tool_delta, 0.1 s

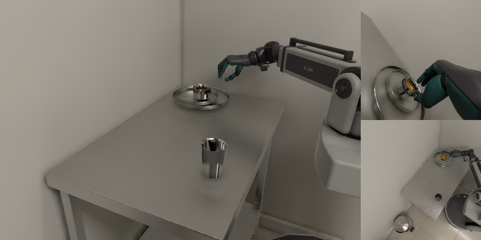R 196 396 1264, -48 86 19, -87 -49 1, 20, tips 15 30 122, 21 65 123, 4 65 123, -13 66 119, -28 67 108. Camera 519, 0 44 90, 100 0 0

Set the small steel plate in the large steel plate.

R500501498500500500500t500500500i500500500m500500500r500500500l500500500
